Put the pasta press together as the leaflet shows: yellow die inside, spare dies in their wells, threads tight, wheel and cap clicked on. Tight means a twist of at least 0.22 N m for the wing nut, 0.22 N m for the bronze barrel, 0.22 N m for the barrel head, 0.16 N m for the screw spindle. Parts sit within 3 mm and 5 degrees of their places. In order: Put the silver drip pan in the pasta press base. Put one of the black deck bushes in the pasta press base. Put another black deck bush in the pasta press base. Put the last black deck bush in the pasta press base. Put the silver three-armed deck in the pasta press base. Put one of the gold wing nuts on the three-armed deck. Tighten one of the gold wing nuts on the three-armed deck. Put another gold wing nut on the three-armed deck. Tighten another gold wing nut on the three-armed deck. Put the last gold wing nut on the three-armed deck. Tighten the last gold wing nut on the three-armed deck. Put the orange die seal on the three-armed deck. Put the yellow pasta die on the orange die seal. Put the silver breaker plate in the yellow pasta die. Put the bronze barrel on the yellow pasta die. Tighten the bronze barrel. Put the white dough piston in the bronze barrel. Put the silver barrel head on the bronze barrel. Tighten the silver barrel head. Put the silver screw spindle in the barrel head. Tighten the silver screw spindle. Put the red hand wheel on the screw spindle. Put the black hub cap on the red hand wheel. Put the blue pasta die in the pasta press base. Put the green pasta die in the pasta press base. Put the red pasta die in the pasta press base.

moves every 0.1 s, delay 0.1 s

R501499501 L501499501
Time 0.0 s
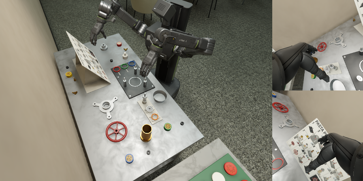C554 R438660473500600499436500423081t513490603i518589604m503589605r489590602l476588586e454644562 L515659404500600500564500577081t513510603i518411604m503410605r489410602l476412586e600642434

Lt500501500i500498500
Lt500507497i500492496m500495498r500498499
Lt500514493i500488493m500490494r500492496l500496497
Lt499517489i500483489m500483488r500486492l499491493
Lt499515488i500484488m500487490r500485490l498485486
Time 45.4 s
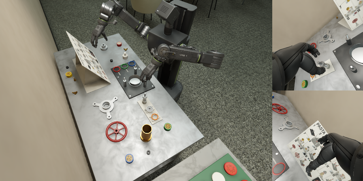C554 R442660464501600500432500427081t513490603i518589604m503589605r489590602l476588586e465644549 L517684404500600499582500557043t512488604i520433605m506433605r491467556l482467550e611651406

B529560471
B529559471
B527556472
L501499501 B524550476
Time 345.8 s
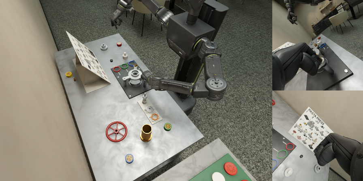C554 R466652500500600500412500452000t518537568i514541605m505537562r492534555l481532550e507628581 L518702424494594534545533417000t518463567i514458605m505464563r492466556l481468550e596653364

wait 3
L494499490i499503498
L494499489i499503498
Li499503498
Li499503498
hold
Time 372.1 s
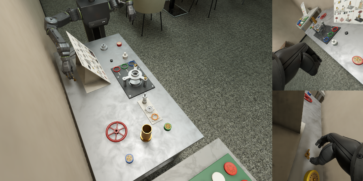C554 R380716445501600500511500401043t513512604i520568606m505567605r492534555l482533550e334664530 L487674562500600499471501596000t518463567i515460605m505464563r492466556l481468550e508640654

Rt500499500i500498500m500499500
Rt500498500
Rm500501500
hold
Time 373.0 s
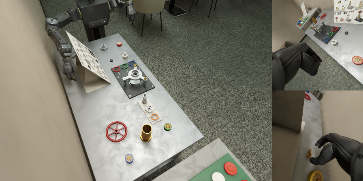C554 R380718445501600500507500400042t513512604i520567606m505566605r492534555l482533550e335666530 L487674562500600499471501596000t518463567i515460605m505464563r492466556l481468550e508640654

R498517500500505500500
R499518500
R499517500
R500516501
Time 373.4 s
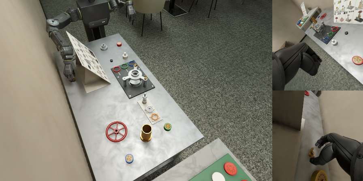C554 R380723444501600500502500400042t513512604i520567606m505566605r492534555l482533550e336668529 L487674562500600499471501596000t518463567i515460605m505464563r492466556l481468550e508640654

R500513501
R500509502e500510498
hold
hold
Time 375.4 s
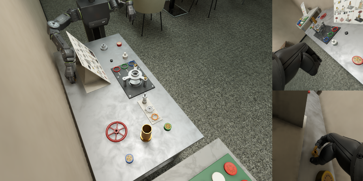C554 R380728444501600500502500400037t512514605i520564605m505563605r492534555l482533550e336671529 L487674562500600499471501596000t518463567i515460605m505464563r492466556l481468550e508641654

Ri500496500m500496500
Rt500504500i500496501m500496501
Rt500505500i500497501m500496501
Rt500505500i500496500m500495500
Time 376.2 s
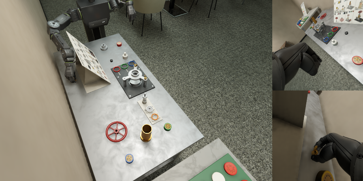C554 R380728444501600500502500400020t512521605i520555606m505553606r492534555l482533550e336671529 L487674562500600499471501596000t518463567i515460605m505464563r492466556l481468550e508641654

Rt500504499i500497499m500498499
Rt501510497i499494498m500496498r500500499l501500499
Rt502515495i499492497m500494497r500500497l501500498
Rt502515495
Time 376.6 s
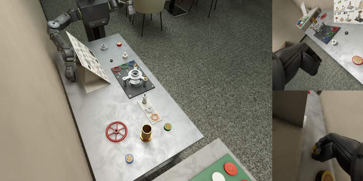C554 R380728444501600500502500400013t512525605i520551605m505549605r492534555l482533549e336671529 L487674562500600499471501596000t518463567i515460605m505464563r492466556l481468550e508641654

R499496501i499491497l501500498
R499489502r500500498l501500498
R499479502499498500500t502511497i498492497m499496498r500500498
R498469501499496500500t502508498i498493498m500497499r500500498l500500498
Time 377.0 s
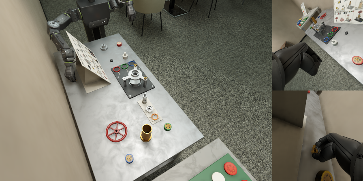C554 R380727444501600500502500400010t512527604i521551605m505547604r492534552l483533547e336671529 L487674562500600499471501596000t518463567i515460605m505464563r492466556l481468550e508641654

R496461501499491500500r500500498l500500498
R493457502500486500500m500498499r500500498
R490455503500482500500r500501498l500501498
R487453503500480500500
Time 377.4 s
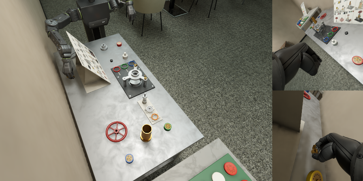C554 R379717444501600499509499400010t512526604i520551605m505547604r492533550l482533545e333668530 L487674562500600499471501596000t518463567i515460605m505464563r492466556l481468550e508641654

R487452503500481500500
R487452503500483500500e496487504
R490451503500486500500t502510497r500501499l500501499
R493451504500490500500
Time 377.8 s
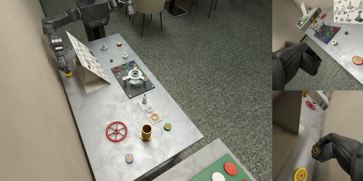C554 R375702445501600500530499405010t512526604i520551606m505547604r492534548l482534543e329665532 L487674562500600499471501596000t518463567i515460605m505464563r492466556l481468550e508641654

R497452505500493500500
R500456505
R501463504500498500500t502509498r499501499
R501471503500499500500
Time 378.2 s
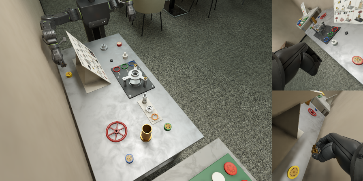C554 R374687446501600500539499408010t513526604i520551606m505547604r492535547l482535543e331660532 L487674562500600499471501596000t518463567i515460605m505464563r492466556l481468550e508640654

R501479503
hold
hold
hold
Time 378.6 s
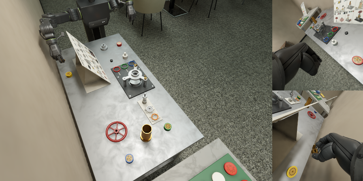C554 R374680446501600500540499408010t513526604i520551606m505547604r491536547l482535542e334657533 L487674562500600499471501596000t518463567i515460605m505464563r492466556l481468550e508640654

hold
R500498501
R500495501e503494500 L500495501e500496499
R500488501e503487500 L500489501e500489499
R500479501e503479500 L500479501e500480499
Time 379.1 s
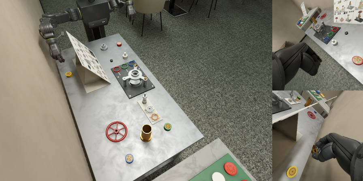C554 R374679446501600500540500408010t513526604i520551606m505547604r491536547l482535542e334657533 L487674562500600499471501596000t518463567i515460605m505464563r492466556l481468550e508640654

R499470502e504473500 L500471502e500474499
R499466502e505471499 L500467502e499471498
R499466502e505471499 L500467501e499471498
R500469501e504472499 L499469501e500472498
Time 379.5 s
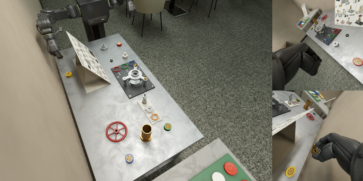C554 R374670446501600500540499408010t513526604i520551606m505547604r491536547l482535542e335649533 L487665562500600499471501596000t518463567i515460605m505464563r492466556l481468550e508633655

R500472501e503473499 L499471501e500472498
R500472501e503473499 L499472501e500472499
R500472502e502473499 L500472501e500472499
R500472502e502473499 L500473501e500472499
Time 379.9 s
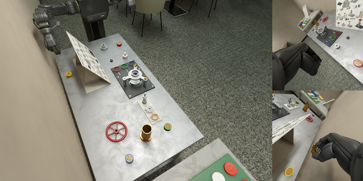C554 R374660446501600500540500408010t513526604i520551606m505547604r491536547l482535542e335638533 L487655562500600499471501596000t518463567i515460605m505464563r492466556l481468550e508622654

R500473502e501473499 L500473501e501473499
R500477501e499475499 L500478501e501474499
R500484501e499482499 L500485501e502481499
Re500490499
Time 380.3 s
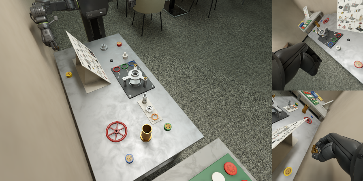C554 R374653446501600500540499408010t513526604i520551606m505547604r491536547l482535542e335632533 L487648562500600499471501596000t518463567i515460605m505464563r492466556l481468550e508616654

hold
hold
hold
hold
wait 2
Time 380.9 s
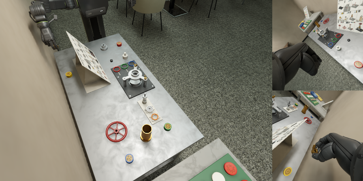C554 R374652446501600500540499408010t513526604i520551606m505547604r491536547l482535542e334629533 L487647562500600499471501596000t518463567i515460605m505464563r492466556l481468550e509613654

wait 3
R499499502
R499498502
hold
hold
R500499502
hold
hold
B500501500
B498507498
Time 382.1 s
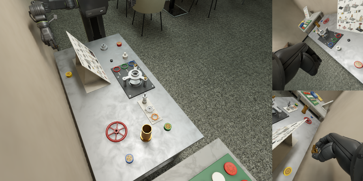C554 R374652446501600500540499408010t513526604i520551606m505547604r491536547l482535542e334629533 L487647562500600499471501596000t518463567i515460605m505464563r492466556l481468550e509613654

L500499502 B495517495
B492529491
B489539488
B487548485
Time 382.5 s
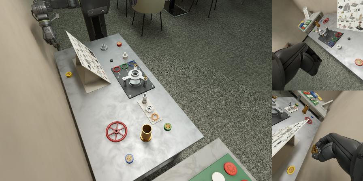C554 R376652452501600500538500407010t513526604i520551606m505547604r491536547l482535542e337629538 L491647566501600499473501596000t518463567i515460605m505464563r492466556l481468550e513613658

B485556483
B484562481
B482566480
B482568480
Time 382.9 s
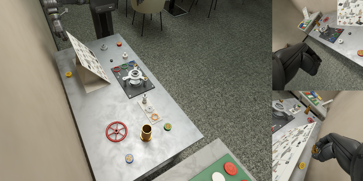C554 R385652470501600500533499406010t513526604i520551606m505547604r491536547l482535542e349629556 L505647577500600499478501597000t518463567i515460605m505464563r492466556l481468550e531613667

B482568480
B483566480
B483562481
B485556483
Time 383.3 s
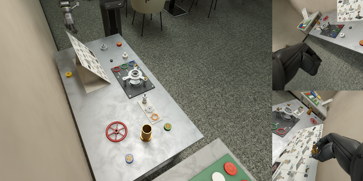C554 R396652490501600500528499404010t513526604i520551606m505547604r491536547l482535542e365629578 L523647590500600499483501599000t518463567i515460605m505464563r492466556l481468550e553613678

B487549485
B489540488
B491530491
Rt501509497i498492497 B495518494
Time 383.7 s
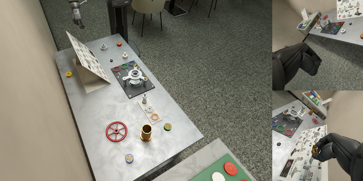C554 R405652503500600499524499403010t513526604i520551606m505547604r491536547l482535542e378629594 L535647599500600499487501599000t518463567i515460605m505464563r492466556l481468550e570613686

B499508497
B504505494
B510510486
B517518476
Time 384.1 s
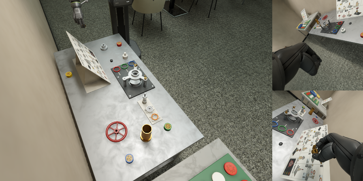C554 R404652505501600500522499402010t512526604i519550605m505547604r491536547l482535542e381629597 L536647598500600499489501599000t518463567i515460605m505464563r492466556l481468550e574613686

B523525467
B530531458
B536537450
B541542443
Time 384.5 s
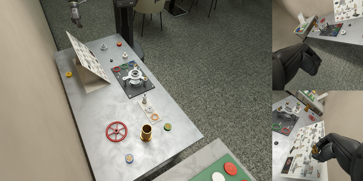C554 R399652505501600499512499401010t512526604i519550605m505547604r491536547l482535542e385629598 L540647584500600499499501600000t518463567i515460605m505464563r492466556l481468550e585613670

L500500500 B545545438
B549548434
B551550431
B552551429
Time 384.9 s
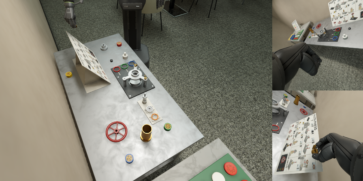C554 R388652505500600499492499400010t512526604i519550605m505547604r491536547l482535542e393629600 L542647554500600499520501598000t518463567i515460605m505464563r492466556l481468550e604613625

B552551429
B551550430
B549548433
B546545438
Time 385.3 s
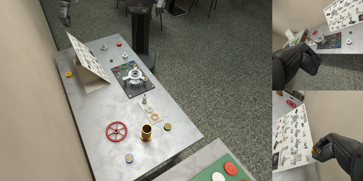C554 R378652508500600499474499403010t512526604i519550605m505547604r491536547l482535542e399629600 L538647528500600499537501593000t518463567i515460605m505464563r492466556l481468550e611613593

B542542443
B537537450
B531531457
B524525466
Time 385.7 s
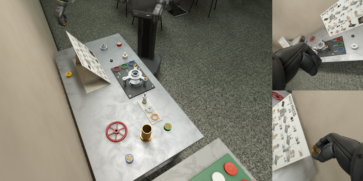C554 R369652511500600499458500409010t512526604i519550605m505547604r491536547l482535542e406629599 L530647504499600499552501586000t518463567i515460605m505464563r492466556l481468550e613613551

B517519475
B510511485
B504505494
B502505497
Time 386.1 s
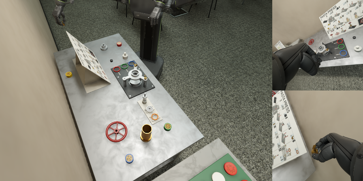C554 R367652512500600499454499411010t512526604i519550605m505547604r491536547l482535542e408629599 L527647498499600499556501583000t518463567i515460605m505464563r492466556l481468550e613613540

B504510494
B507517488
B510524484
B512530480
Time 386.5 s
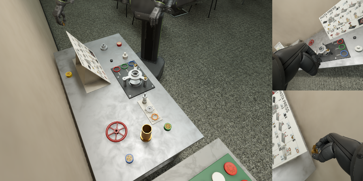C554 R367652513500600499451500413010t512526604i519550605m505547604r491536547l482535542e412629597 L528647494500600499559501581000t518463567i515460605m505464563r492466556l481468550e615613532

B515536476
B518542472
B520548468
B522552465
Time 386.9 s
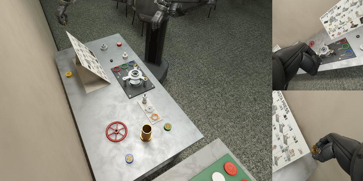C554 R371652513500600499446499416010t512526604i519550605m505547604r491536547l482535542e420629594 L530647483500600499564501577000t518463567i515460605m505464563r492466556l481468550e618613519

B525556463
B527560460
B528564457
B529566456
